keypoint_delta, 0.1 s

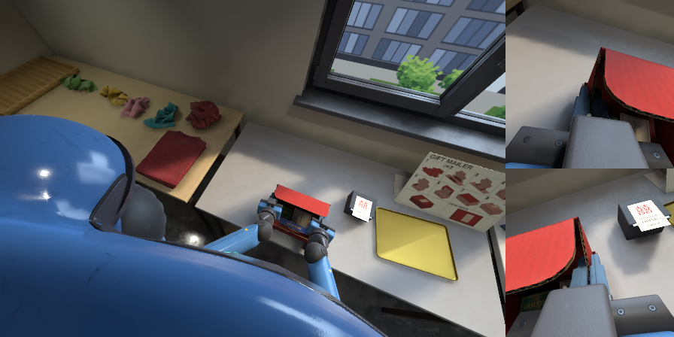R 305 813 268, 42 50 76, 86 3 -50, 7. L 99 813 360, 29 50 81, 95 -3 -32, 7. Base. Camera 1746, 0 85 53, 100 0 0

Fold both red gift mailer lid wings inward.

R498516490504486507496486512 L494515492501486507510486504 B500500500
